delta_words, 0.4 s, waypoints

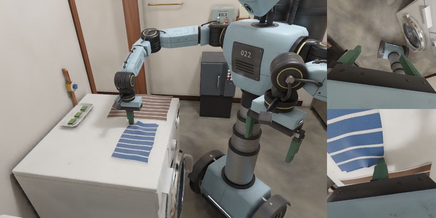R -178 583 818, 0 100 0, -98 0 17, 0. L 259 407 440, 0 100 0, -57 0 82, 110. Camera 1448, -3 54 84, 100 5 0

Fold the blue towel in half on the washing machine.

R left 2 up 28 away 1 tipaway 0 L right 0
